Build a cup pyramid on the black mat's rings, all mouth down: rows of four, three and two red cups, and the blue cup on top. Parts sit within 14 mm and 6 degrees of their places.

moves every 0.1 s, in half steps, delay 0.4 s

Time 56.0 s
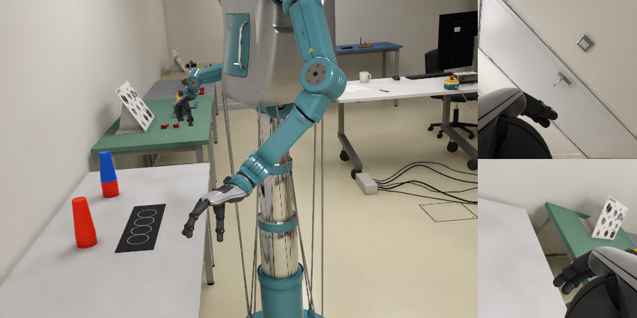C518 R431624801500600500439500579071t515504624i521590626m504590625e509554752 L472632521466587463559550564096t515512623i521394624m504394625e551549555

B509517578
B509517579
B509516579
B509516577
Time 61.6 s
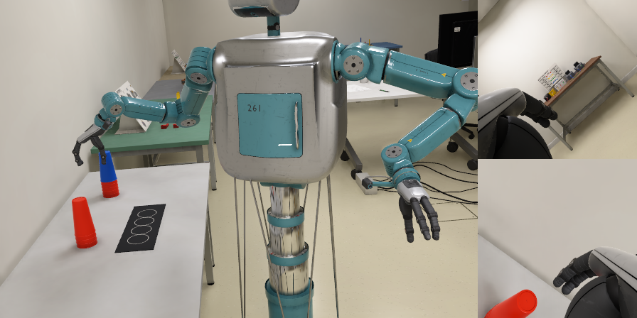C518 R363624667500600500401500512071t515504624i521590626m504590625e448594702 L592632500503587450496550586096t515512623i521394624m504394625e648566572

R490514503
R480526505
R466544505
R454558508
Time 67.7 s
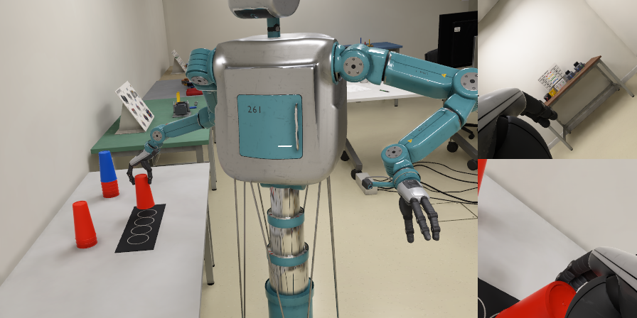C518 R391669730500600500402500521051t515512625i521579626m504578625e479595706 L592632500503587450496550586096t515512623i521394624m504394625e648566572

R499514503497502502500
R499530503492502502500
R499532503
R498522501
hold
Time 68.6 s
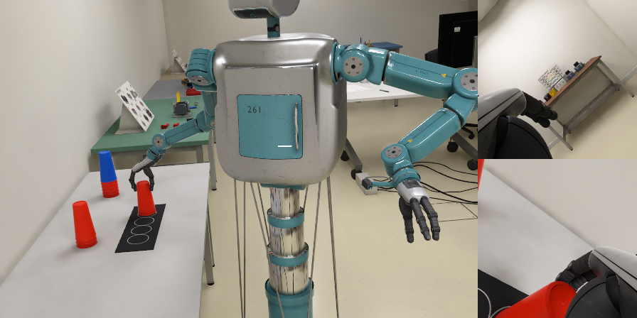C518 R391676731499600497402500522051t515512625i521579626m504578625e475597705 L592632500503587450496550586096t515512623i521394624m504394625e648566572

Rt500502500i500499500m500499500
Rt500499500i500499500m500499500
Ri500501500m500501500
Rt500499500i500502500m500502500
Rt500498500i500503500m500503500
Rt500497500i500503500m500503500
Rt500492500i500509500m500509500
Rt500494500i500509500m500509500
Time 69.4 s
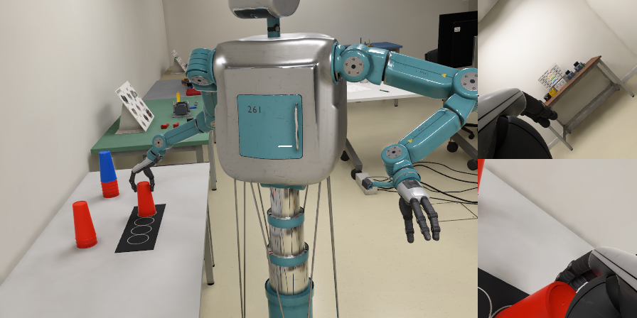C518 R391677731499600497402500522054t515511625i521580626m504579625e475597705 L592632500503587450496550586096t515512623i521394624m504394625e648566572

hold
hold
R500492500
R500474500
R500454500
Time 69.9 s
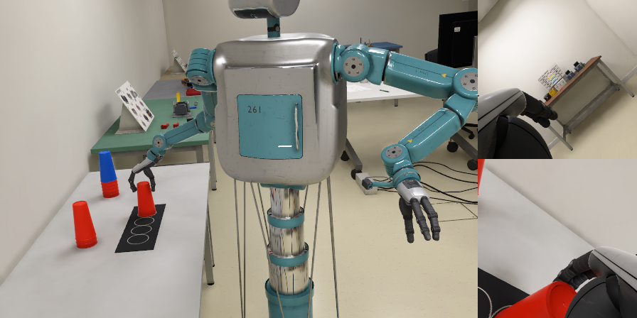C518 R391677731499600497402500522069t515504625i521588626m504587625e475597705 L592632500503587450496550586096t515512623i521394624m504394625e648566572

R498436497
R486430487499498498500
R470436471
R452448451500496500500
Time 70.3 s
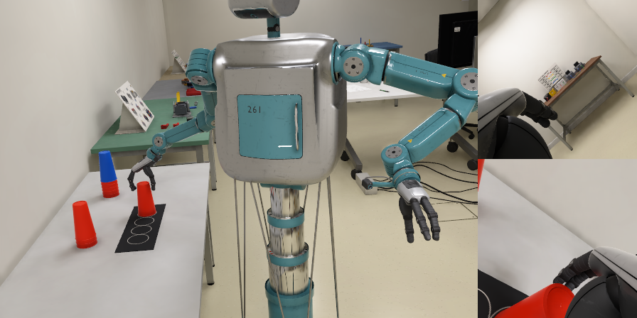C518 R391674731499600497402500522072t515503625i521591626m504590625e476597705 L592632500503587450496550586096t515512623i521394624m504394625e648566572

R437462432
R430472420500496500500
R428480417500494500500
R430484416503494501500
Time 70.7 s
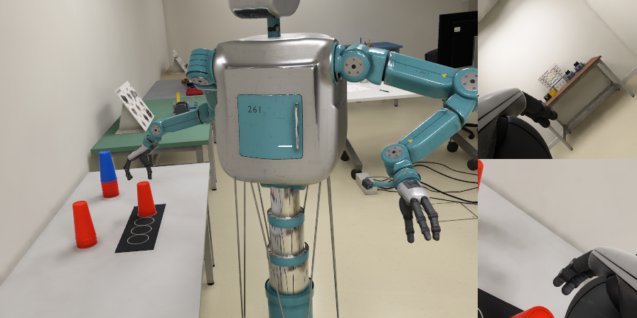C518 R388661728500600497402501521072t515503625i521591626m504590625e479592709 L592632500503587450496550586096t515512623i521394624m504394625e648566572

R431484415503496501500
R432486412502496499500
R434488411502494499500
R436492410
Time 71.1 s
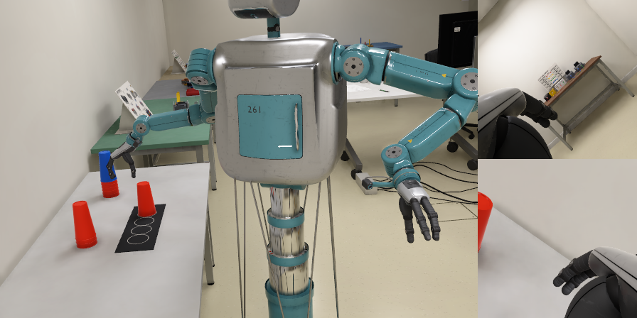C518 R374654713500600497402501518072t515503625i521591626m504590625e470595707 L592632500503587450496550586096t515512623i521394624m504394625e648567572

R437496409501496502500
R443504411501496502500
R448512417
R461520435502498499500
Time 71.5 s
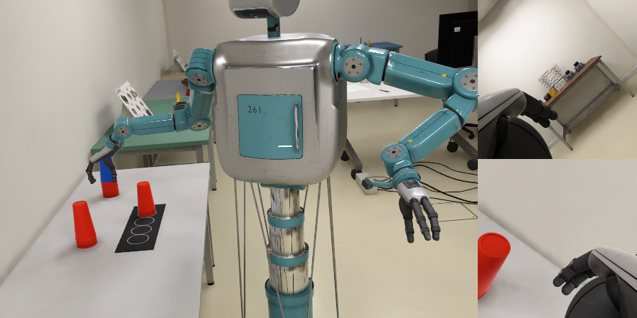C518 R360652695500600499401501515072t515503625i521591626m504590625e456599702 L592632500503587450496550586096t515512623i521394624m504394625e648567572

R476524461
R490522483
R497512495498500501500
hold
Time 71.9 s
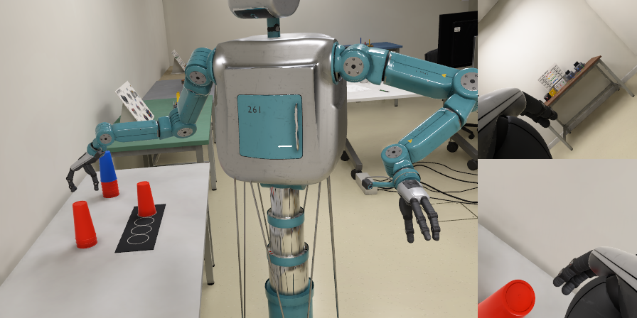C518 R348652676500600499401500512072t515503625i521591626m504590625e442602693 L592632500503587450496550586096t515512623i521394624m504394625e648567572

hold
R500514500t500502500m500497500
R497530499t500504500i500497500m500495500
R497548499m500495500
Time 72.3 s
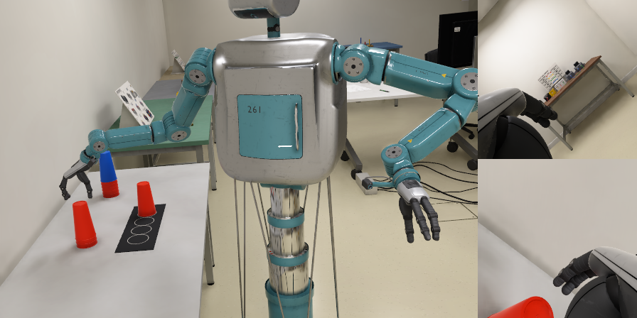C518 R345656671500600500401501512072t515503625i521591626m504590625e439603688 L592632500503587450496550586096t515512623i521394624m504394625e648566572

R498556501t500504500m500495500
R500550500t500503500i500497500m500495500
R500536500t500504500m500495500
R500520500501500502500i500497500m500495500
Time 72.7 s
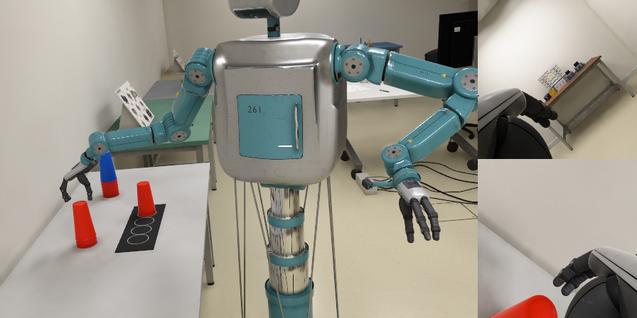C518 R344659671500600499401500512069t515505625i521590626m504587625e438604687 L592632500503587450496550586096t515512623i521394624m504394625e648566572

Rt500504500i500497500m500495500
Rt500504500i500497500m500495500
Rt500499500i500496500m500499500
hold
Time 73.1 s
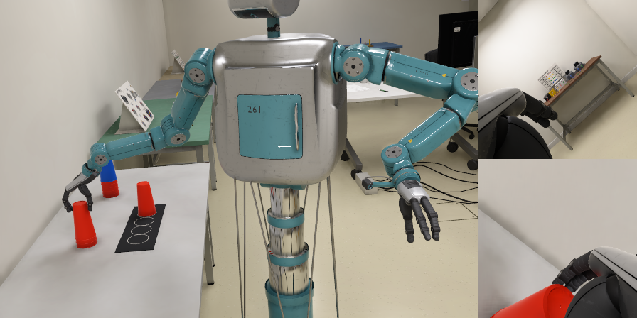C518 R344669671500600499401500512060t515509625i521586626m504581625e438606684 L592632500503587450496550586096t515512623i521394624m504394625e648566572

Ri500496500m500501500
Ri500495500
Ri500494500
Ri500499500m500499500
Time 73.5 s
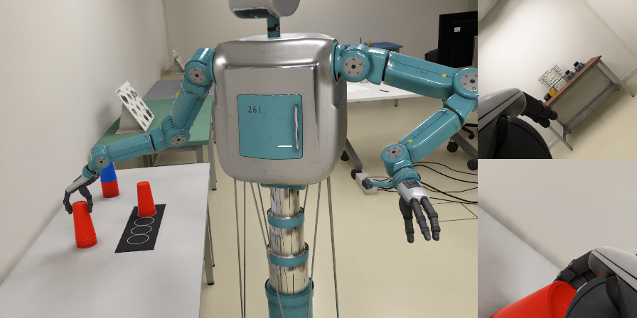C518 R344670671500600500401500512055t515510625i521582626m504578626e438606683 L592632500503587450496550586096t515512623i521394624m504394625e648566572

Rt500505499i500497499m500498499
Rt500506500
R500498500t500506500m500497500
R500486500i500496500
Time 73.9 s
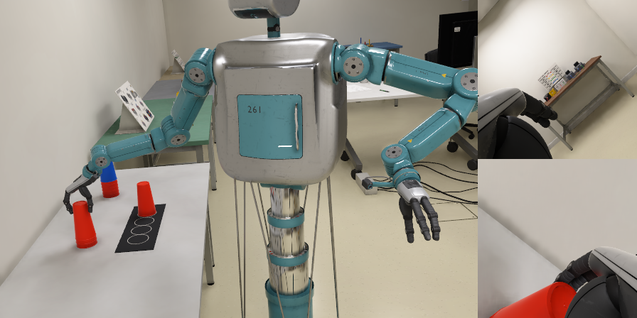C518 R344670671500600500401500512054t515509625i521577626m504578626e438606683 L592632500503587450496550586096t515512623i521394624m504394625e648566572

R500470500
R500444500
R500420500m500498499
R500400500
R500390500
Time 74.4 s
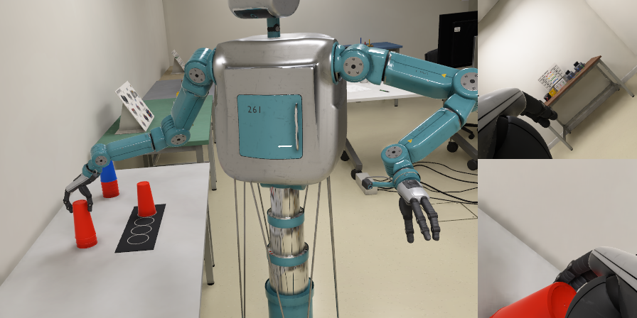C518 R344668671500600500401500512052t515510625i521577626m504577626e438606684 L592632500503587450496550586096t515512623i521394624m504394625e648567572

R500388500
R503396501
R513416511499502498500
R528440525
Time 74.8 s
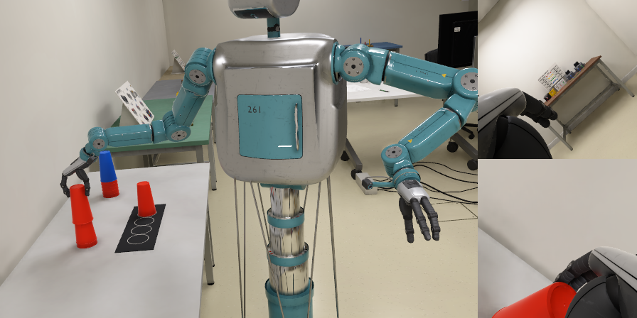C518 R344651671499600500401499512051t515510625i521577626m504576625e439603689 L592632500503587450496550586096t515512623i521394624m504394625e648566572

R552472544
R569498558502504499500e572502538
R578522566502506499500
R578540566500506500500
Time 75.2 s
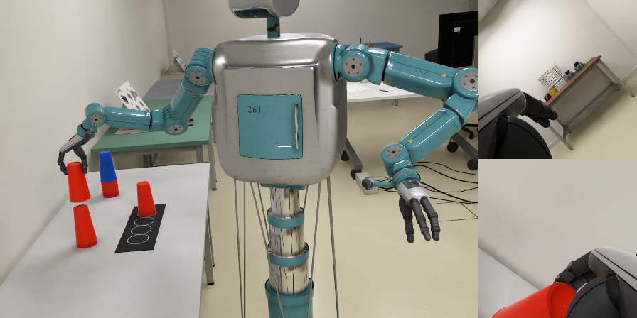C518 R346631672500600500401500512051t515510625i521577626m504576625e437598694 L592632500503587450496550586096t515512623i521394624m504394625e648566572

R574558562499504498500
R569570558499504498500
R567578554500506500500
R567580554500506500500
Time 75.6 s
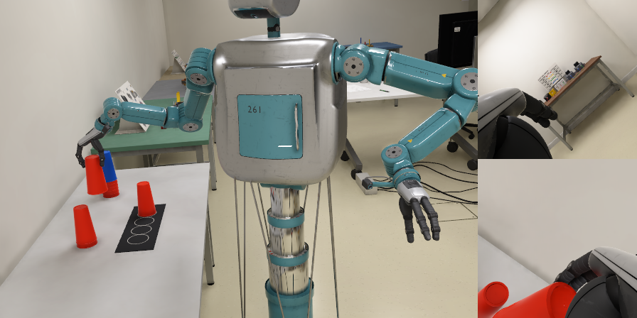C518 R361632684500600500401500515051t515510625i521577626m504576625e451598701 L592632500503587450496550586096t515512623i521394624m504394625e648566572

R564580553500506500500
R562580553
R557578548502502499500
R551574542502502499500
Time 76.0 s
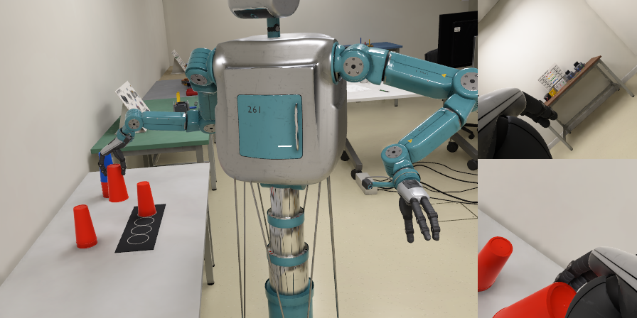C518 R375647696500600500402500519051t515510625i521577626m504576625e469601701 L592632500503587450496550586096t515512623i521394624m504394625e648566572

R536560528
R520542516
R508522507
hold
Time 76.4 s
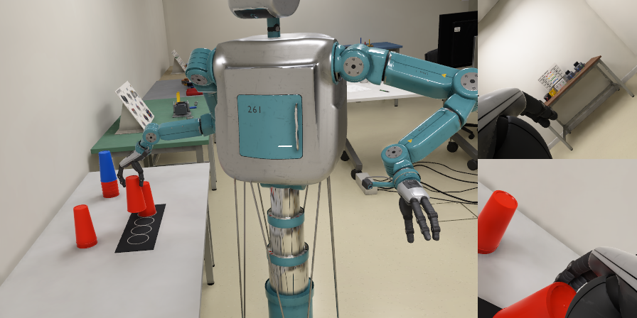C518 R388663707500600500402500521051t515510625i521577626m504576625e482602699 L592632500503587450496550586096t515512623i521394624m504394625e648566572

Rt501505500
hold
hold
R497510499
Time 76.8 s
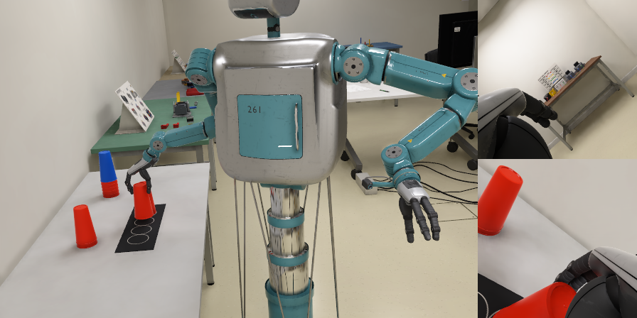C518 R392671710500600500402500522051t515510625i521577626m504576625e485603698 L592632500503587450496550586096t515512623i521394624m504394625e648566572

R496520500
R494524501
R497524502
R498520501
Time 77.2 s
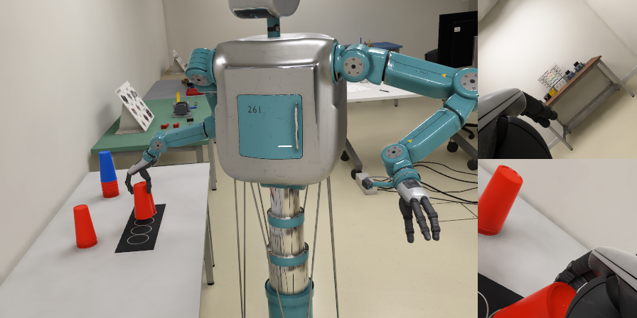C518 R392671710500600500402500522052t515510625i521577626m504576625e485603698 L592632500503587450496550586096t515512623i521394624m504394625e648566572

R500514500
hold
R500502500
hold
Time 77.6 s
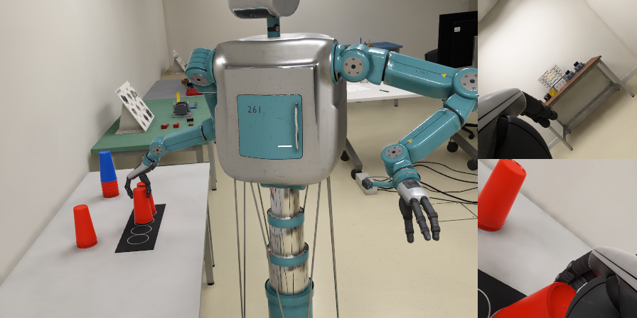C518 R391676711500600500402500522052t515510625i521577626m504576625e482604697 L592632500503587450496550586096t515512623i521394624m504394625e648566572

hold
Rt500503500i500498500m500499500
Rt501500500i500499500m500500501
Rt500499500i500501500m500501500
Rt500498500i500502500m500502500
Rt500498500i500503500m500503499
Rt500497500i500503500m500503500
Rt500492500i500511500m500511500
Rt500494500i500511500m500511500
Rt500498500
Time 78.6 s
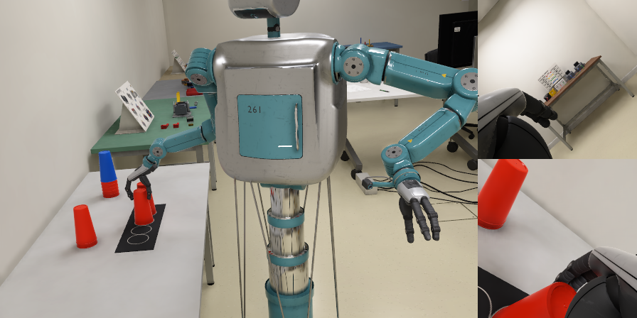C518 R391677711500600500402500522054t515508625i521578626m504577625e482604696 L592632500503587450496550586096t515512623i521394624m504394625e648566572

hold
R500492500
R500476500
R500454500
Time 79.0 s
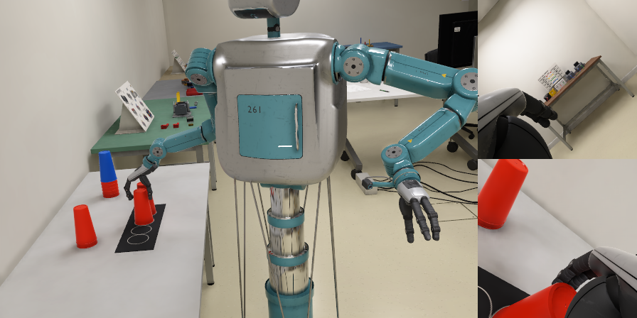C518 R391677711500600500402500522071t515502625i521588626m504587625e482604696 L592632500503587450496550586096t515512623i521394624m504394625e648566572

R499436498
R491432492i500499500
R474438478497498499500
R453450462498496501500
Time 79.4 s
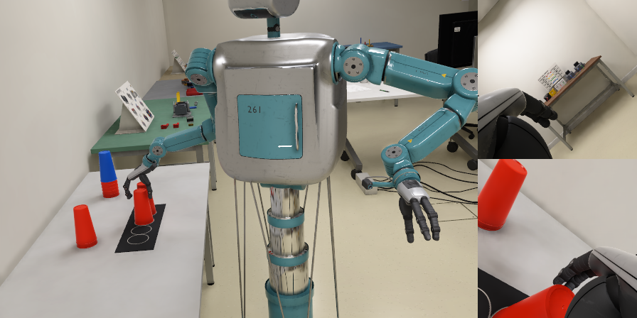C518 R391675710500600500402500522073t515503625i521591626m504590625e482604697 L592632500503587450496550586096t515512623i521394624m504394625e648566572

R435464445500496500500
R424476435500494500500
R420484430500494500500
R420490430500494500500
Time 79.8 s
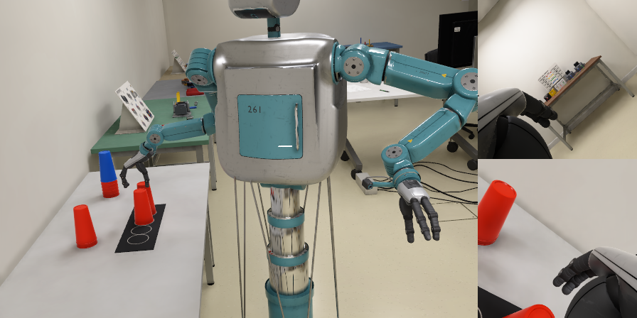C518 R389662708500600500402500521072t515503625i521590626m504590625e483601700 L592632500503587450496550586096t515512623i521394624m504394625e648566572

R418492431500494500500
R419496433500494500500
R420498430
R423504433498496501500
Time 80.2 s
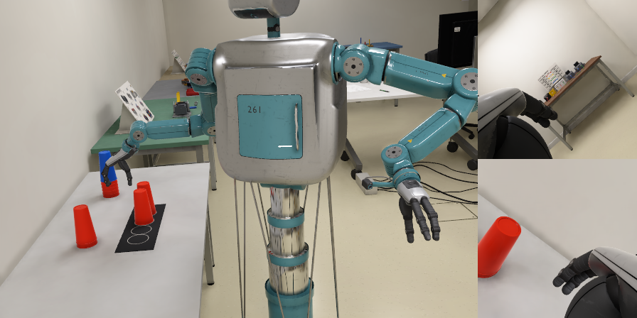C518 R374656696500600500402500518072t515503625i521590626m504590625e470604698 L592632500503587450496550586096t515512623i521394624m504394625e648567572

R429512439
R447520454501498502500
R468524472
R486520487
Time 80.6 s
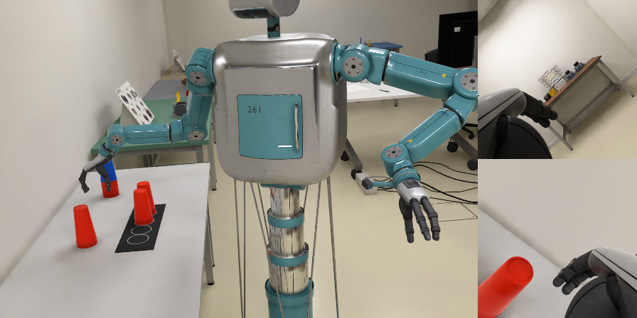C518 R357655681501600500401501514072t515503625i521590626m504590625e452606692 L592632500503587450496550586096t515512623i521394624m504394625e648566572

R495510496
hold
hold
hold
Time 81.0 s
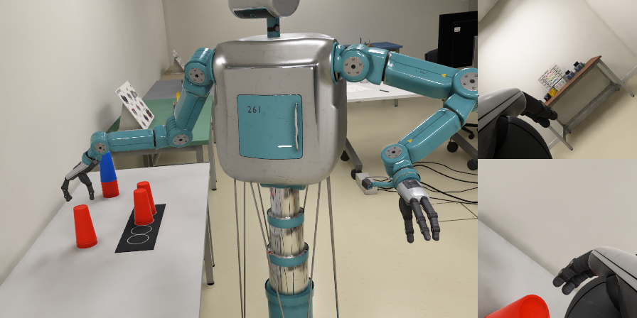C518 R345659671500600500401500512072t515503625i521590626m504590625e440607684 L592632500503587450496550586096t515512623i521394624m504394625e648566572

R500514500t500502500i500499500m500497501
R497530499t500504500i500497500m500495501
R497548499m500495500
R498556501t500504500i500497500m500495500
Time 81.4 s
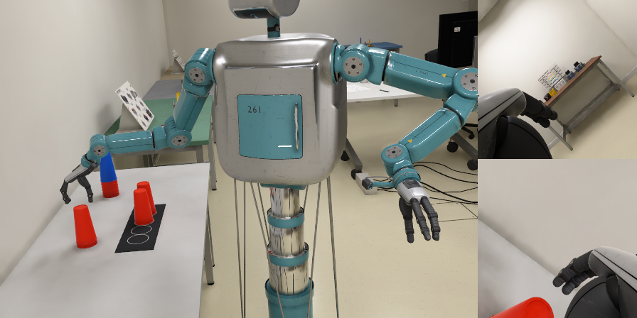C518 R345660671500600500401500512072t515503625i521590626m504590625e440607683 L592632500503587450496550586096t515512623i521394624m504394625e648566572

R500550500t500504500i500497500m500495500
R500536500t500504500i500497500m500495500
R500518500t500504500i500496500m500495500
R500506500t500504500m500494500
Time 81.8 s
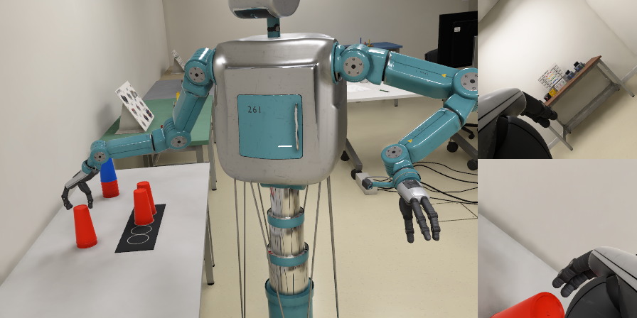C518 R344668671500600500401500512065t515506625i521587626m504585626e439608681 L592632500503587450496550586096t515512623i521394624m504394625e648566572

Rt500504500i500496500m500494500
Rt499499500i500496500m500499500
Ri500495500
Ri500495500
